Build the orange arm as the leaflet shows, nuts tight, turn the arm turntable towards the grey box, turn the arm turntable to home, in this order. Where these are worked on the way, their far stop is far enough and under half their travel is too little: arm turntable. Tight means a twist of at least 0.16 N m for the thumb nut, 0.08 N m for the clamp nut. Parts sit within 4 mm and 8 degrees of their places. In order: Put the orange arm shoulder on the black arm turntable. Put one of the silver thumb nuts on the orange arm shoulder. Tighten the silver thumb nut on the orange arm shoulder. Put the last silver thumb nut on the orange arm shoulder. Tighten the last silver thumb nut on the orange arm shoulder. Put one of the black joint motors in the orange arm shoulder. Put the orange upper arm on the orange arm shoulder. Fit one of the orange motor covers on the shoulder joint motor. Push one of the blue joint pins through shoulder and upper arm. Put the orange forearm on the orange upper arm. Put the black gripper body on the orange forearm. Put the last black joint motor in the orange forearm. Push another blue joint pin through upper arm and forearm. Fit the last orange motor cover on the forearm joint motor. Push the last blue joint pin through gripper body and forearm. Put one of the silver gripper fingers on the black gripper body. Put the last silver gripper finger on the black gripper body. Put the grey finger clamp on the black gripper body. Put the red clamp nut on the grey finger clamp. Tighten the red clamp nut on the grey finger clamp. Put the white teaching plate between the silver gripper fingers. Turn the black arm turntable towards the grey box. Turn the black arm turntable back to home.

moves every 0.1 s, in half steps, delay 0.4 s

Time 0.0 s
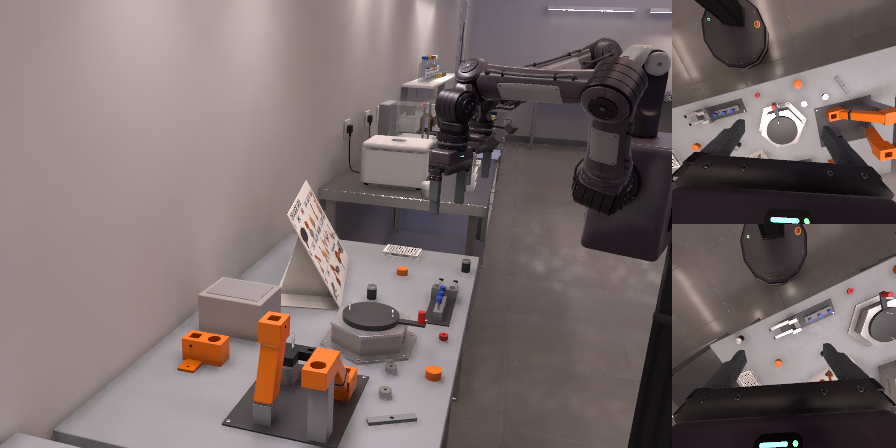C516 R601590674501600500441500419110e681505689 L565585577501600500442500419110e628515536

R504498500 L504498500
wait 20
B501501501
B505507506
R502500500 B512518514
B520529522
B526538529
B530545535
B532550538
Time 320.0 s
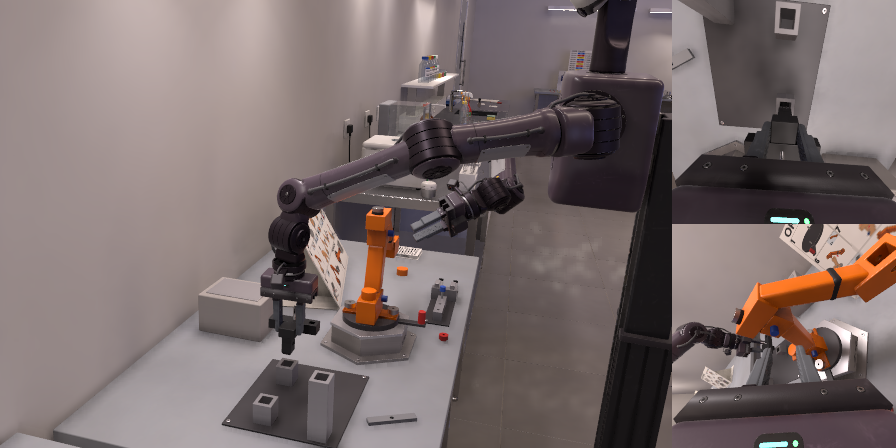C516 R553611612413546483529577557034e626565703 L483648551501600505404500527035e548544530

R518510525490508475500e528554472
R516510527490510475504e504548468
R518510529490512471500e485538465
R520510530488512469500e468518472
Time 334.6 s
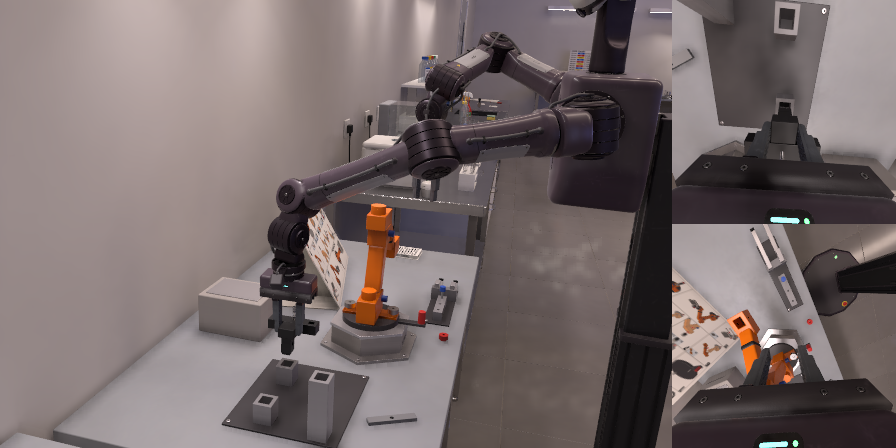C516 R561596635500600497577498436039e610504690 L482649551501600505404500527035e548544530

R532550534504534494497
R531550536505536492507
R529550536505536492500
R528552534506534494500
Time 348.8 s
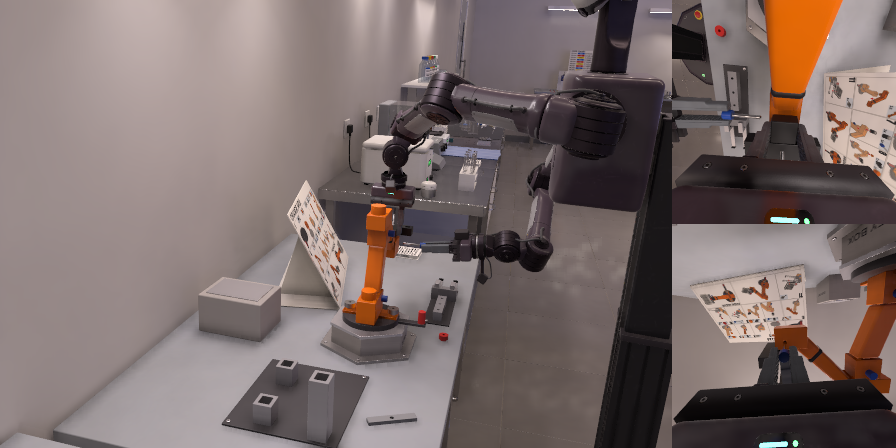C516 R564630648405515527473499404015e656593690 L543624655501600505404500526035e561526584

hold
L500500496500502500500
L502504496
L502508496
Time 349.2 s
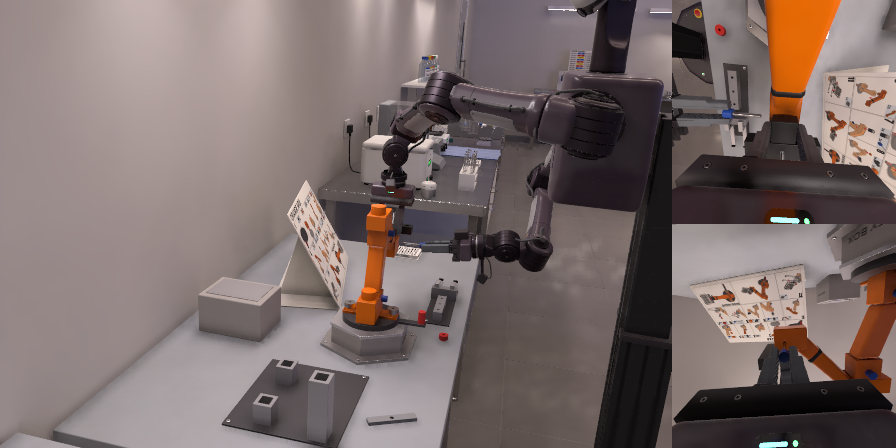C516 R564630648405514527473499404015e657593690 L543624655501600505404500526035e561526584

L500512496
L500510496
L502508496
L502510496
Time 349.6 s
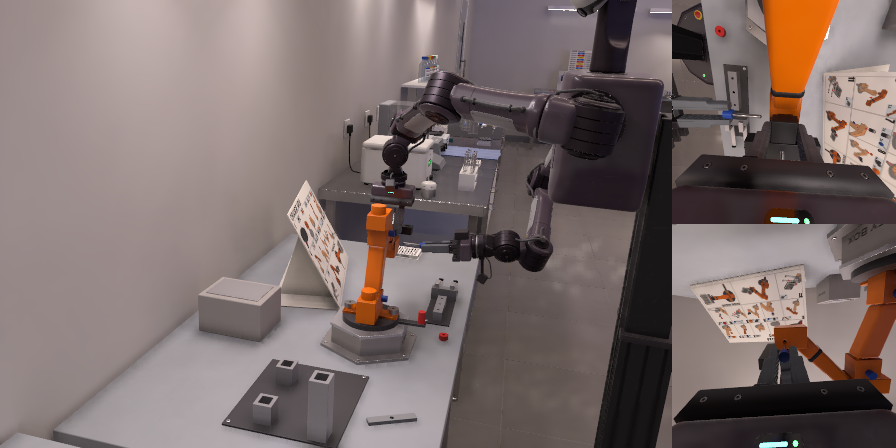C516 R564630648405514527473499404015e657593690 L543624655501600505404500527035e561526584

L500510496
L500510496
L500510496
L500512496
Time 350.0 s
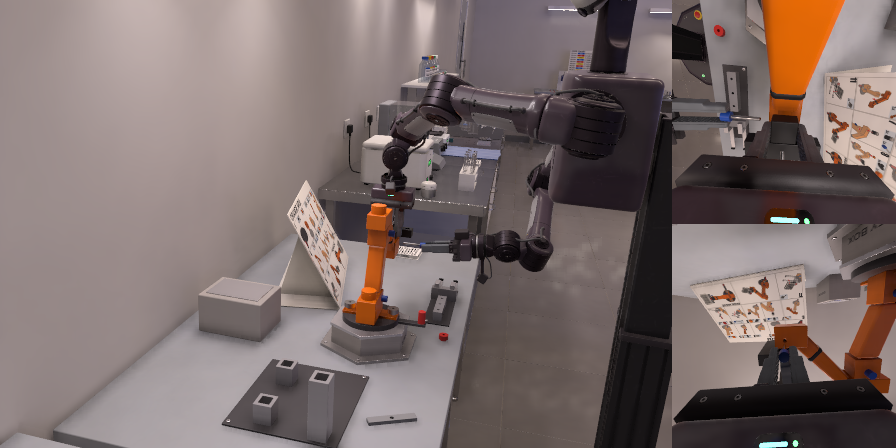C516 R564630648405514527473499404015e657593690 L543626655501600504404500527035e562527585

L500512496
L500512494
hold
hold
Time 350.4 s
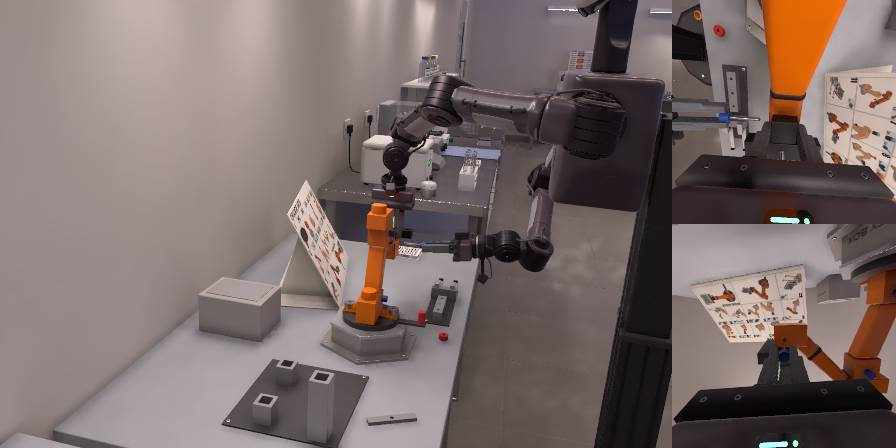C516 R564630648405514527473499404015e657593690 L543627655501600504404500527035e562528585

L500500496
L500502494
L500502494
L500500494
hold
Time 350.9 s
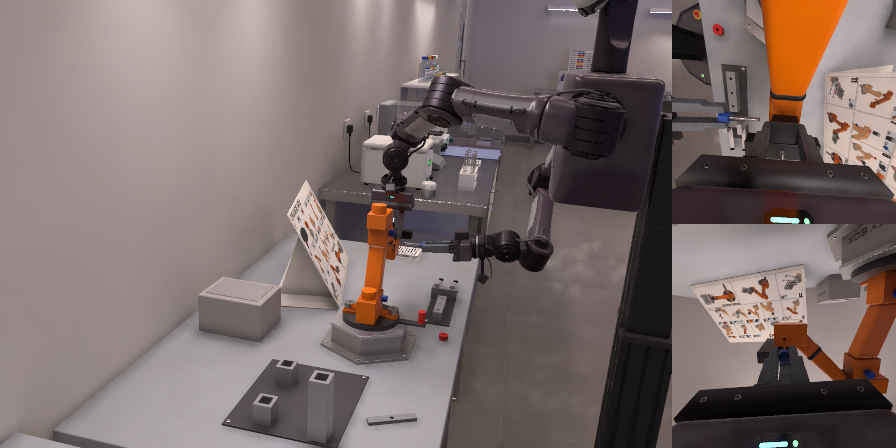C516 R564630648405514527473499404015e656593690 L543627655501600504404500527035e562528585

hold
hold
hold
hold
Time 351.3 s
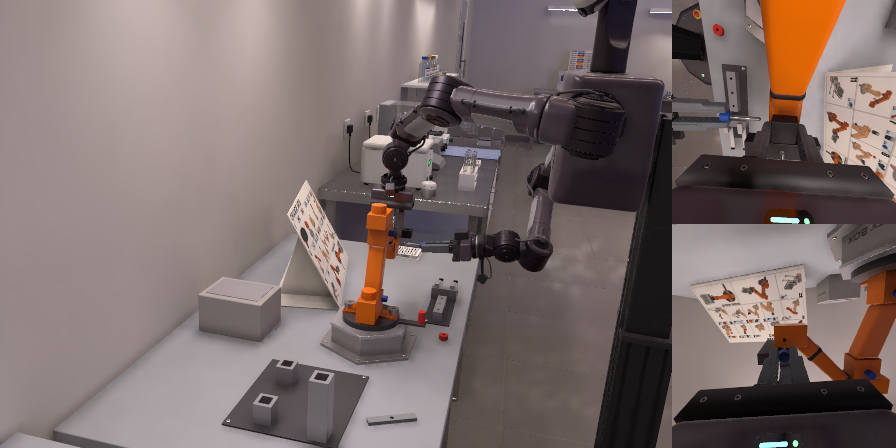C516 R564630648405514527473499404015e657593690 L543626655501600505404500527035e561528584

R500500498
R498502498e506502498
R496502498e510504495
R496504496e510504495
R494504498e508504495
R494504498e506504496
R492502499e506502496
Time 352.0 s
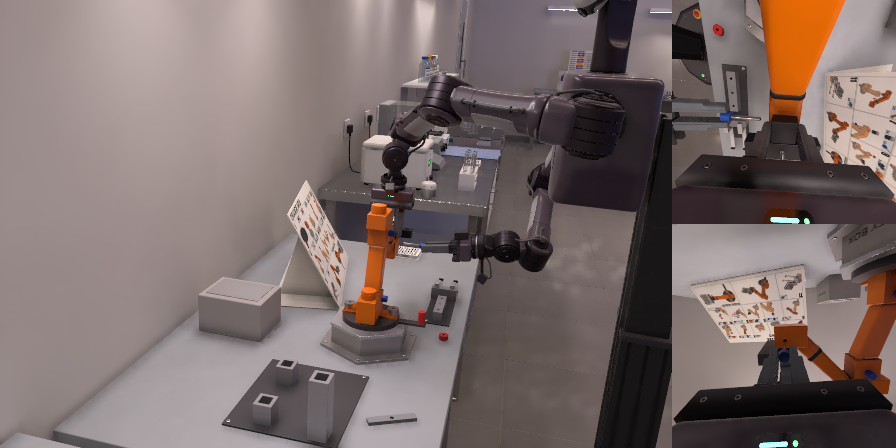C516 R563630649405514527473499404015e657593690 L543626655501600505404500527035e561528584

R492500501e506502496
R492498501e506502498
R490498501e506502498
R490498499e506502496
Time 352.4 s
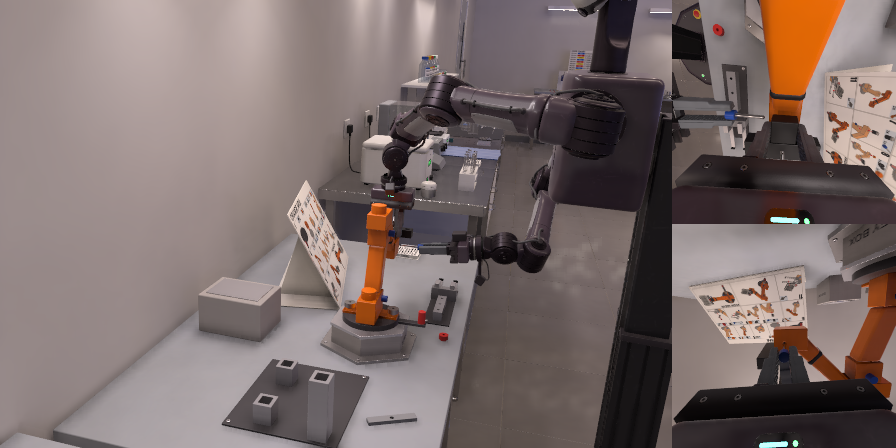C516 R562631649405514527473499404015e659594689 L543626655501600505404500527035e561528584

R492500499e506502496
R492500499e506504496
R490498501e506502496
R490498501e504502496
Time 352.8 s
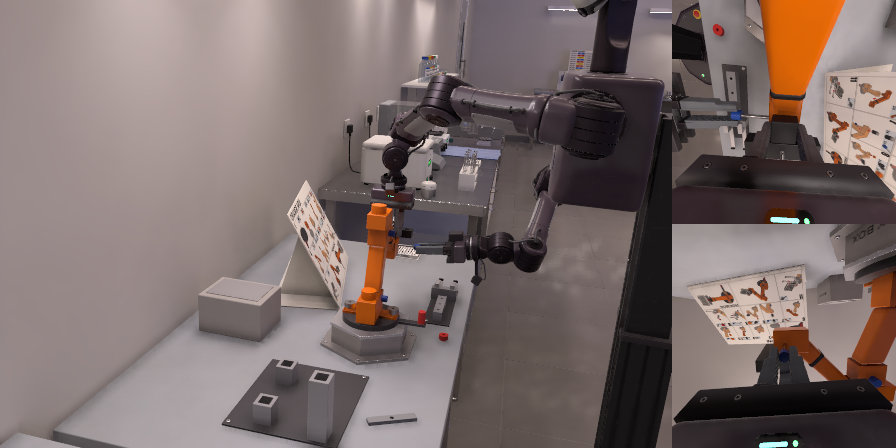C516 R560631649405514527473499404015e661595688 L543626655501600505404500527035e561528584

R492500499e504502496
R490498499e502504496
R490498501
R490498501
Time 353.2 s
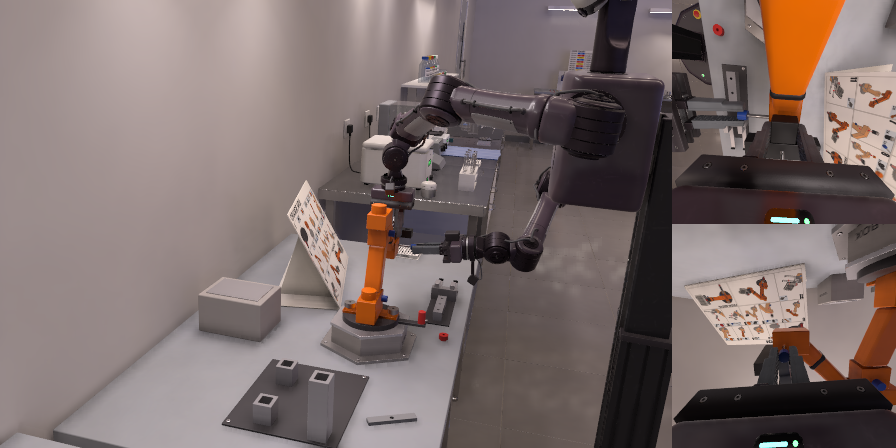C516 R558631650405514527473499404015e663596687 L543626655501600505404500527035e561528584

R492498499
R492498499
R490498501
R490498501
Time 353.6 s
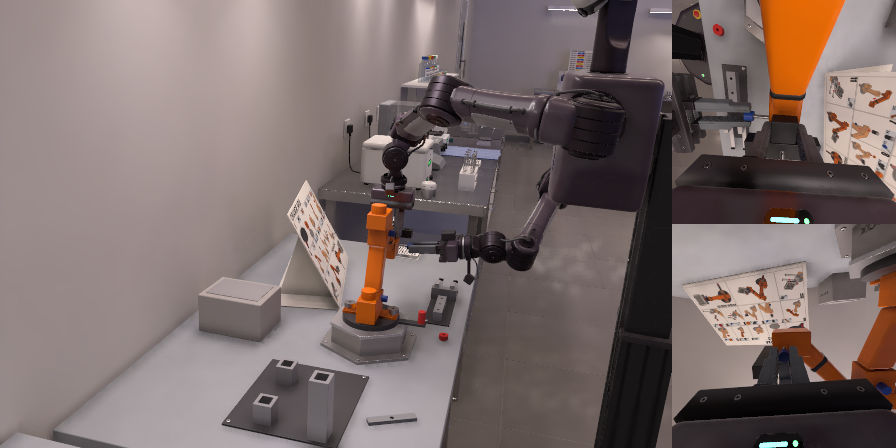C516 R555632651405514527473499404015e663596686 L543626655501600505404500527035e561528584

R492498499
R494498500
R496500498
R498500498
